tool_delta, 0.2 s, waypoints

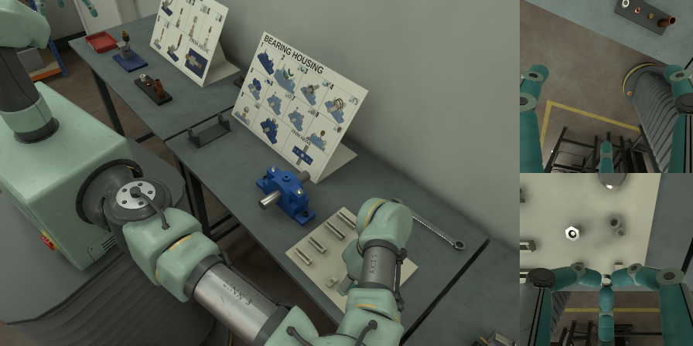R 214 740 334, 0 100 0, 17 0 -98, 14, tips 0 -15 132, 13 7 132, -13 7 132. L -584 467 1064, 0 100 0, 100 0 4, 142, tips 0 82 147, 71 -41 147, -71 -41 147. Base. Camera 792, 0 75 67, 100 0 0

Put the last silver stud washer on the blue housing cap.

R492485438500500497486t500502498i496498497m504497497 L500500500500500500500 B500500500
